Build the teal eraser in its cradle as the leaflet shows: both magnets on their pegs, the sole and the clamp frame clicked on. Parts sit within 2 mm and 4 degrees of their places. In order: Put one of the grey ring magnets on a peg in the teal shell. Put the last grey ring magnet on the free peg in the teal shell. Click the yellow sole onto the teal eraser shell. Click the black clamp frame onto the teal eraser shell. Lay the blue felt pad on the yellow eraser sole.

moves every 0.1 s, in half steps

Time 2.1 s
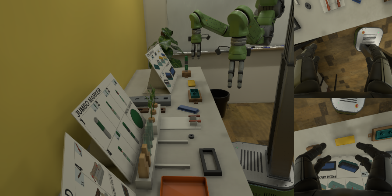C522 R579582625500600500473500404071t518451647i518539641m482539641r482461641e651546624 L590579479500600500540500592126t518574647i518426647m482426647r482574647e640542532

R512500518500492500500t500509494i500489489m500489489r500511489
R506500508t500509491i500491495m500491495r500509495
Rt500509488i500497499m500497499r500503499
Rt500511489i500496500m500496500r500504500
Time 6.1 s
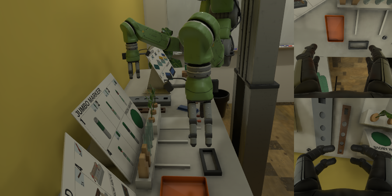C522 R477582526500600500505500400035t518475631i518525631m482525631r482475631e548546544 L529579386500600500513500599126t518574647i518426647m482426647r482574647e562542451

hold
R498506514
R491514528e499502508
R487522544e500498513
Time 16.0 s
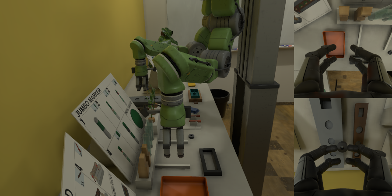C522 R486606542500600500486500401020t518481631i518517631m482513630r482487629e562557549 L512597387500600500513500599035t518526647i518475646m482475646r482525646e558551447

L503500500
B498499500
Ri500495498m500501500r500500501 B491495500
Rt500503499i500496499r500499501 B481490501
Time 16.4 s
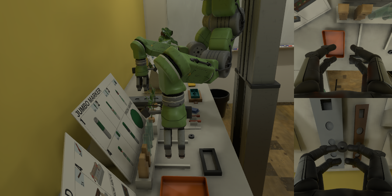C522 R487607542500600500486500401020t518481631i518517631m482511629r482489630e563557549 L513598388500600500513500599035t518526647i518475646m482475646r482525646e560551447

R508498504t500502499r500498501 B470484501
Ri500497499m500502501 B461479501
B454475502
Rr500499500 B448473502
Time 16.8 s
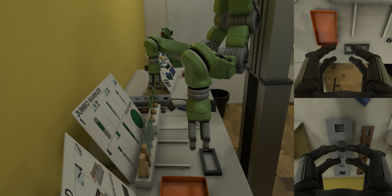C522 R507606550500600500487499401020t518481631i518517632m482513630r482487630e580558556 L534597395500600500512500599035t518526647i518475646m482475646r482525646e577551454

B444471502
B442469502
B442469502
B442469502
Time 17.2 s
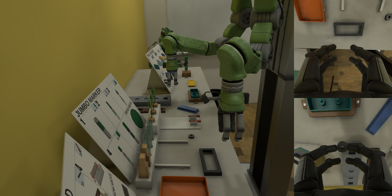C522 R533606559500600500487500401020t518481631i518517632m482514630r482487630e606558565 L561597404500600500512500599035t518526647i518475646m482475646r482525646e603551463

B446471502
Rr500499500 B451474502
B458478502
B466482501
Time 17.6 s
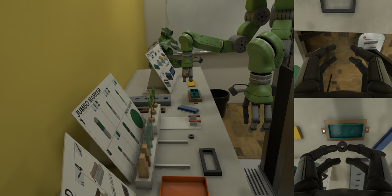C522 R555606567499600499488499401020t518481631i518517632m482514630r482486630e628558574 L584596413499600500511500599035t518526647i518475646m482475646r482525646e626551472

B475487501
Rr500501500 B485492501
hold
Ri500496498
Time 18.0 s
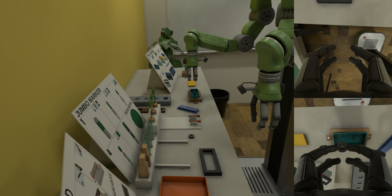C522 R560606569499600499488499401020t518481631i518517632m482514630r482486630e635558577 L589597415500600500511500599035t518526647i518475646m482475646r482525646e634551475

hold
hold
Ri500497498
hold
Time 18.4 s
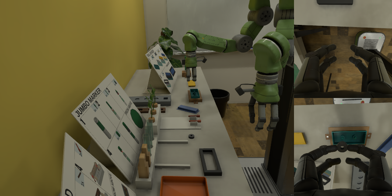C522 R559607568500600500488500401020t518481631i518517631m482514630r482487630e635558577 L588597414500600500511500599035t518526647i518475646m482475646r482525646e634551475

hold
hold
Ri500496499m500499500
hold
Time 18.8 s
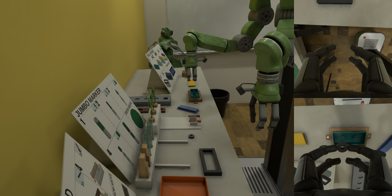C522 R559606569500600500488500401020t518481631i518517631m482513630r482487630e635558577 L589597414500600500511500599035t518526647i518475646m482475646r482525646e634551475

Lt500501501i500499501m500499501r500501501
Ri500496498 Lt500509503i500490503m500490503r500510503
Lt500524504i500474504m500474504r500526504
Lt500540501i500460501m500460501r500540501
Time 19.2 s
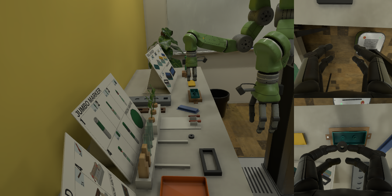C522 R559606569500600500488500401020t518481631i518517631m482513630r482487630e635558577 L589597414500600500511500599054t518535650i518465650m482465650r482535650e634551475

Lt500537497i500461497m500461497r500539497
hold
Lt500512497
hold
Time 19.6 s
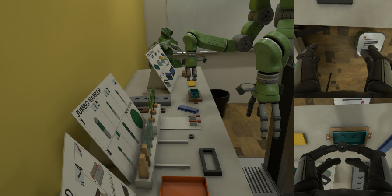C522 R559606569500600500488500401020t518481631i518517631m482513630r482487630e635558577 L588597414500600500511500599126t518572647i518428647m482428647r482572647e634551475

hold
hold
R503506500500500503500m500501500 L492502509500516500500t500492500i500504500m500504500r500496500
R503514500501500504500i500497499 L478506518501532502500t500487500i500509500m500509500r500491500
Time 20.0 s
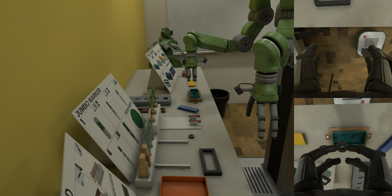C522 R559608569499600500488500401020t518481631i518517631m482513630r482487630e636558577 L587597415500600500519500598126t518571647i518429647m482429647r482571647e634551475

R500526500501500507500 L464514529500548503500t500488500i500512500m500512500r500488500
R498534501502500509500 L453520540500558503500t500491500i500511500m500511500r500489500
R500538503501500507500 L440524553501562502500t500494500i500511500m500511500r500489500
R501538502501500507500 L431526561503564503500t500495500i500511500m500511500r500489500
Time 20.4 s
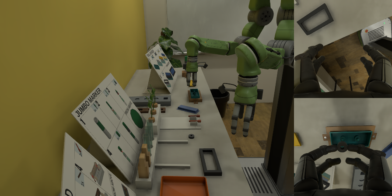C522 R559615569494600501488500401020t518481631i518517631m482514630r482487630e639560577 L575602425499600501558499581099t518558647i518443647m482443647r482557647e633552475

R503538500 L431530561503564503500t500495500i500511500m500511500r500489500
R504536499 L430530559504564505500t500494500i500511500m500511500r500489500
R503526500 L431530561504562505500t500493500i500511495m500511495r500489495
R501514502 L432530562503562503500t500492500i500511491m500511491r500489491
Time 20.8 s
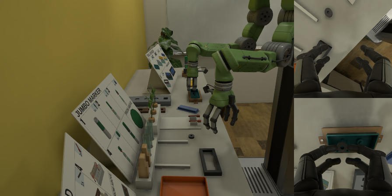C522 R559622568493600501488500401020t518481631i518517631m482514630r482487630e640561577 L560609438499600503589499545077t518551647i518458645m482458645r482542645e628553474

L433530564503564503500t500492499i500512485m500512485r500488485
L435530563503564503500t500491495i500511488m500511488r500489488
L436530561504564502500t500491491i500511492m500511492r500489492
R503500500 L441532558504562502500t500491489i500503497m500503497r500497497
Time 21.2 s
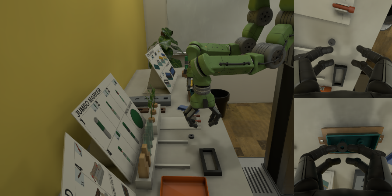C522 R559622569493600501488500401020t518481631i518517631m482514630r482487630e640562577 L546616452501600505600499499051t518539641i518472631m482471631r482528631e619554473

L452528546504560502500t500488488i500503499m500503499r500497499
L466526535504556502500t500490492i500503500m500503500r500497500
L482518519503542503500t500492496i500503500m500503500r500497500
L493512508503526503500t500503504i500504499m500504499r500496499
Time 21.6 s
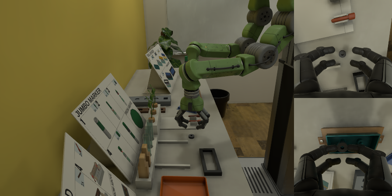C522 R559622569493600501488500401020t518481631i518517631m482514630r482487630e641562577 L540621458503600506593500463037t518527631i518474631m482474631r482526631e612553473

L501506502501514502500t500499502i500511496m500511496r500489496
Lt500501498i500500501m500500501r500500501
Lt500498496i500498501m500498501r500503501
Lt500498498
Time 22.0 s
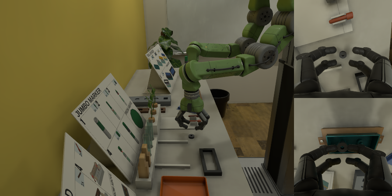C522 R559622569493600501488500401020t518481631i518517631m482514630r482487630e641562577 L540622458503600507591500460036t518528631i518477630m482477630r482524630e612553473

L501498502t500497499
Lt500497500r500501500
R502502499 Li500499500m500499500
R502508499
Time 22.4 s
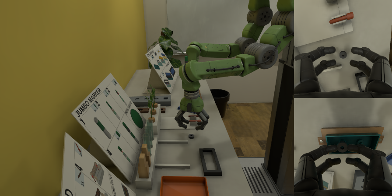C522 R559623568493600501488500401020t518481631i518517631m482514630r482487630e640562577 L540622458503600507592500460034t518525630i518475630m482475630r482526630e612553473

R503512500
R503510500
R501508502
hold
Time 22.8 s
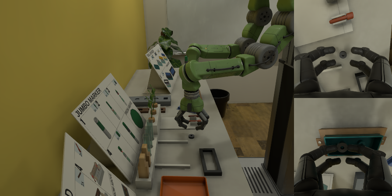C522 R559625568493600501488500401020t518481631i518517631m482514630r482487630e640562577 L540622458503600507592500460034t518525631i518475631m482475631r482526630e612553473

R503502500
hold
hold
L500512500
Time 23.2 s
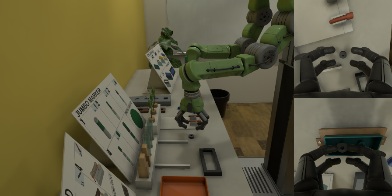C522 R559625568493600501488500401020t518481631i518517631m482514630r482487630e640562577 L540622458503600507592500460034t518525631i518475631m482475631r482526630e612553473

L500526497
L500538497
L502544499
L503534500
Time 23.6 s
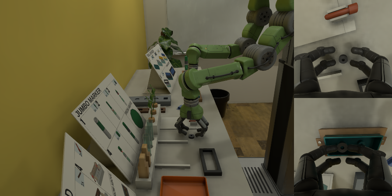C522 R559625568493600501488500401020t518481631i518517631m482514630r482487630e640562577 L539631458503600507592500460034t518525631i518475631m482475631r482526630e611554473

L503520500
L503508500
hold
hold
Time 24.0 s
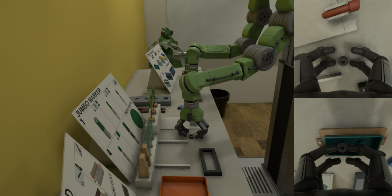C522 R559625568493600501488500401020t518481631i518517631m482514630r482487630e640562577 L539632458503600507592500460034t518525631i518475631m482475630r482525630e611555473

L504502502t500497500i500503500m500502501r500498501
L505502503t500495500i500505500m500504501r500496501
hold
Lt500497500i500505500m500504501r500496501
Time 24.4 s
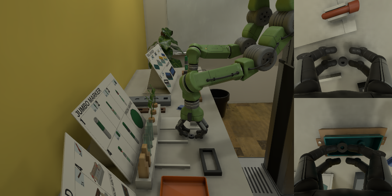C522 R559625568493600501488500401020t518481631i518517631m482514630r482487630e640562577 L540632458502600507592500460026t518521630i518478630m482478630r482522630e611555473

Lt500498500i500505500m500505500r500496500
Lt500498500r500496500
Lt500498500m500504500
R501500502500500500500 Lt500501500i500502500m500502500r500498500
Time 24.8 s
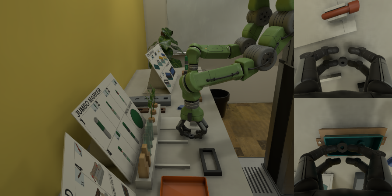C522 R559625568493600501488500401020t518481631i518517631m482514630r482487630e640562577 L540632458503600507592500460019t518518631i518483630m482481630r482519630e611555473

Lt500497498i500508496m500508497r500492497
Lt500492494i500515491m500515492r500485492
R503500500 Lt500490494i500515490m500517490r500483490
Lt500495497i500508495m500515492r500485492
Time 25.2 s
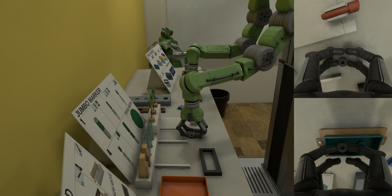C522 R559625568493600501488501401020t518481631i518517631m482514630r482487630e640562577 L540633458503600507592500460000t518511625i518497622m482482629r482518629e611555473

Rt500501500i500498499 L501498502t500505505i500488508m500501502r500499502
Ri500499500 L501492502t500506505i500487508r500498502
R501498502t500499500i500501500r500499500 L503482503500502500500t500505504
Ri500501500m500502500r500498500e498502501 L501464504500514500500i500495502m500503500e501484502
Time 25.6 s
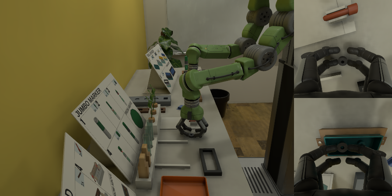C522 R559625568493600501488501401021t518481631i518518632m482514630r482487630e640562577 L540631458503600507591500459014t518516630i518486630m482481632r482518632e611555473

R501496502t500498500i500502500m500503500r500497500 L503446510500526500500
Rt500497500i500503500m500504500r500497500 L508432529500530500500r500497499
R500494500t500494499i500505499m500508500r500492500 L517430553499530498500m500504498r500496498
R500482500t500495500i500506499m500509500r500491500 L524442578499532498500
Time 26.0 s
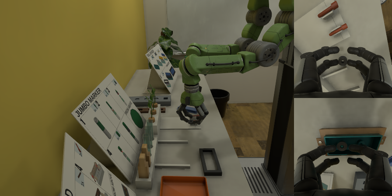C522 R559624568493600501488500401030t518476631i518522631m482519630r482481630e640562577 L542616466504600505579500439017t518517630i518484630m482482632r482518632e615552475

R503470503500498500500t500497500 L528462596502532499500m500505498r500495498
R505460522500484500500 L530482604502532499500m500505498
R509456547499468498500 L530496607502532499500
R515462573500448497500 L529498610502532499500m500505497r500495498
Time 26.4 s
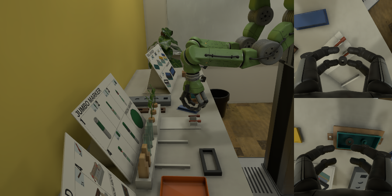C522 R560615575493600499505500400035t518474631i518525631m482525630r482475630e641561578 L548613488505600504563500422017t518517630i518484630m482482632r482518632e621551480

R521476593502434496500 L531496611502532499500m500506497
R524488606502426496500 L532498613502532499500r500494497
R523496612502424496500 L533500612502532499500
R522500613503424495500 L533500612502532499500m500506497
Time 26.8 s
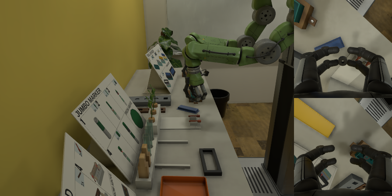C522 R565613598496600497556499417035t518474631i518525631m482525630r482475630e642559580 L555613512507600502542499409017t518517630i518484630m482482631r482518631e623552484

R521502612505424496500 L533502612503530500500r500494497
R520504602506424498500 L535500613503530500500
R520508589506424498500e492498509 L535498613502532499500r500493497e485490533
R517512569504430499500 L535500610502532499500m500507497
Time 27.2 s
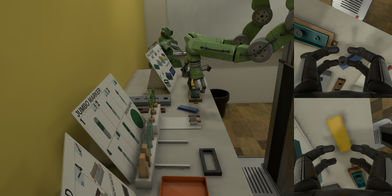C522 R569615618499600498592500460035t518474631i518525631m482525630r482475630e638557583 L562613536507600500520499402017t518517630i518484631m482482631r482518631e621551491

R510516548504442499500 L534504606503532500500
R506514526504458499500 L531514596503532500500
R503512510504472499500 L527524581503530500500
R501506502502486499500 L516532552503528500500r500492496
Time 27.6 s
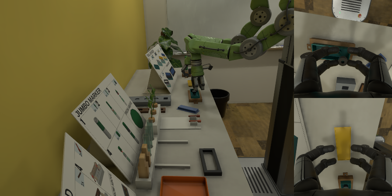C522 R570618624500600500599500487035t518474631i518525631m482525630r482475630e636557585 L568617555507600499497499400017t518517630i518484631m482482631r482518631e617550500

Re500488500 L507536525503524500500
R500498497501500502500 L503530507503514500500m500508496
L502518499
hold
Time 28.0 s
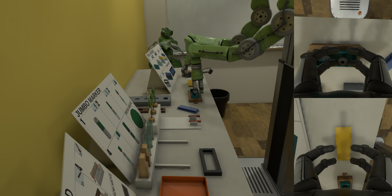C522 R570618624500600500599500488035t518474631i518525631m482525630r482475630e636557585 L568623557507600499488500401017t518517630i518484631m482482631r482518631e616551502

R503498497500500500500
R502498499 L502498499500500500500r500492496
Lm500509496r500491496
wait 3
L500498497
hold
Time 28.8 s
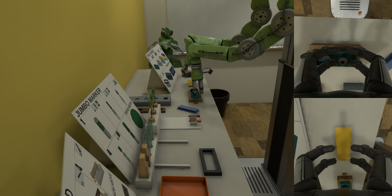C522 R570618624500600500599500488035t518474631i518525631m482525630r482475630e636557585 L568622557508600499488500401017t518517630i518484631m482482631r482517631e616551502

hold
Lm500510495r500490496
hold
L500500497
L497502497
L497506497
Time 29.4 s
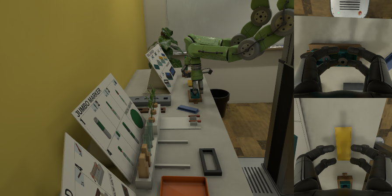C522 R570618624500600500599500488035t518474631i518525631m482525630r482475630e636557585 L568623556508600499488500401017t518517630i518484631m482482631r482517631e616551502

L500510497
L502514496m500511495
L502512496
L502506499r500489496
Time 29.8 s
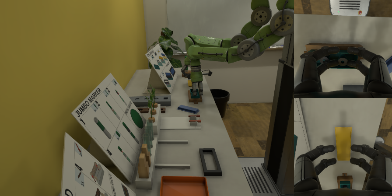C522 R570618624500600500599500488035t518474631i518525631m482525630r482475630e636557585 L567625556507600499488500401017t518517630i518484631m482482631r482517631e616552502

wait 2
Lr500489495
hold
Rt500499502i500502502m500502503r500497503 Lm500511494
Rt500490509i500512510m500512511r500487511 Lm500512494
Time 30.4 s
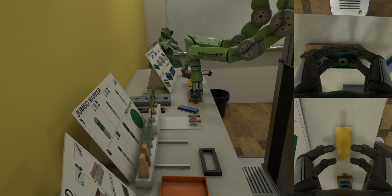C522 R570618624500600500599500488035t518474631i518526631m482525630r482475630e636557585 L567625556507600498488499401017t518517630i518484631m482483631r482518631e616551502

Rt500475516i500530517m500530517r500470517 Lr500488495
Rt500459514i500537514m500537514r500463514
Rt500468507i500532506m500532506r500468506
Rt500479500i500520500m500520500r500481500
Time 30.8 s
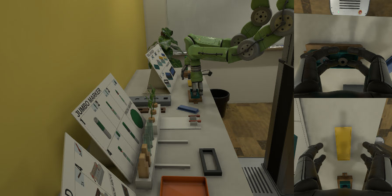C522 R570618624500600500599500488111t518436648i518563648m482563648r482437648e636557585 L567625556507600498488499401017t518517630i518484631m482483631r482518631e616552502

Rt500490498i500511498m500511498r500489498
Rt500494499m500506499r500494499
hold
Ri500501500 Lm500513494r500487494
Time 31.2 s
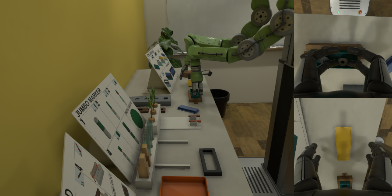C522 R570618624500600500599500488126t518426647i518573646m482574647r482426646e636557585 L567625556507600498488499401017t518517630i518484631m482483631r482518631e616552502

R502502496t500510500i500494500m500493500r500507500 Lt500506500i500494500m500506495r500494495
R502508496t500513500i500488500m500488500r500512500 Lt500509500i500491500m500502495r500498495
R503514495t500511500i500488500m500489500r500512500 L503500497m500501495r500499496
R502520493t500508500i500488500m500489500r500511500 Lt500504500m500499497r500500498
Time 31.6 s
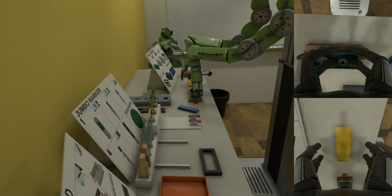C522 R570620623500600500599500488109t518438647i518563647m482563647r482437647e637557585 L567625556507600498488499401032t518524631i518477631m482482628r482518628e616552502

R503524495t500506500i500488500m500489500r500511500 L500498497m500498499r500501499
R502526496i500488500m500489500r500512500 L502496499m500497500r500502500
R503526497t500505500i500488500m500489500r500511500 Lm500497501r500503501
R503524497t500506500i500488500m500489500r500512500 Lm500496502r500505502
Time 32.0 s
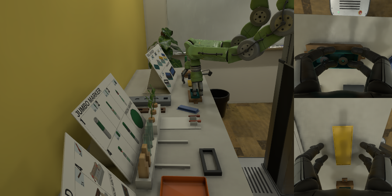C522 R570625623500600500599500488091t518444647i518551647m482552647r482448647e637558585 L567625556507600499488500401035t518526631i518475631m482480627r482520628e616552502

R503514497t500508500i500488500m500489500r500512500 L502498499m500496503r500505503
R503506497t500508500i500488500m500489500r500512500
Rt500509500i500488500m500488500r500512500 L500492497m500498502
Rt500509500i500488500m500488500r500512500 L500482497
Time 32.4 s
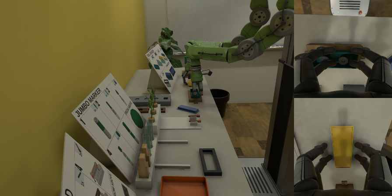C522 R571628623500600500599500488065t518454647i518535647m482538647r482464647e637558585 L567624556508600499488500401035t518526631i518475631m482475630r482525630e616551502

Rt500509500i500488500m500488500r500512500 L502472496
Rt500510500i500488500m500487500r500512500 L503464497
Rt500512500i500501500m500500499r500500499 L504464499
Rt500512499m500501499 L503474497500500500500
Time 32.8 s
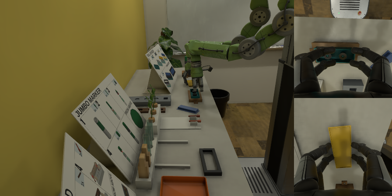C522 R571628623500600500599500488047t518465647i518528648m482530648r482468648e637558585 L568618556507600499488500401035t518526631i518475631m482475631r482525631e617550501

Rt500504499i500489497m500489497r500511497 L500484500
Rt500511496i500470490m500472491r500525493
Rt500520493i500458483m500459484r500536487
Rt500525492i500460482m500460483r500540484
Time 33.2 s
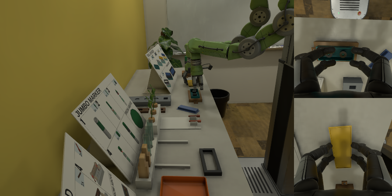C522 R571628623500600500599500488044t518467647i518527646m482528646r482468647e637559585 L567616556507600499488500401035t518526631i518475631m482475631r482525631e616550502

Rt500526492i500462483m500462484r500541483 L503498497
R502494499r500540484 L501494492500492500500
R502486499 L499490480501480502500
R500472497 L497488461501472502500
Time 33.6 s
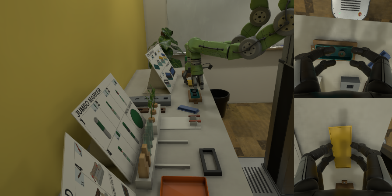C522 R571627623500600500599500488043t518467647i518526646m482528646r482468647e637558585 L567615555507600499492500400035t518526631i518475631m482475631r482525631e617550500

R501454494 L495490443501470502500
R499436480 L493492421500470500500
R499426457 L491498399498468501500
R496432434 L488500386498468501500
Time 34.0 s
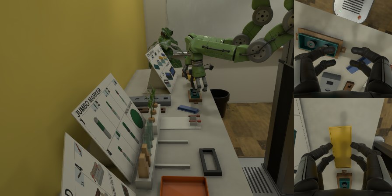C522 R570615619500600500599500488043t518467647i518526646m482528646r482468647e638556583 L565613539506600502518501402035t518526631i518475631m482475631r482525631e623552491

R492452414 L489500378498470501500
R489472404 L487500375498470501500
R487486398 L482500376498470501500
R486494393 L481500377497470503500
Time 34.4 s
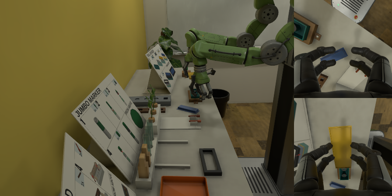C522 R568607602500600501599500488043t518467647i518526646m482528646r482468647e641555580 L563613516505600503538501407035t518526631i518475631m482475631r482525631e630553483

R489500391 L484500377497468503500
R492504388 L485498379496468501500
R494506390 L482496379496470501500
R491514397 L484498377496470501500
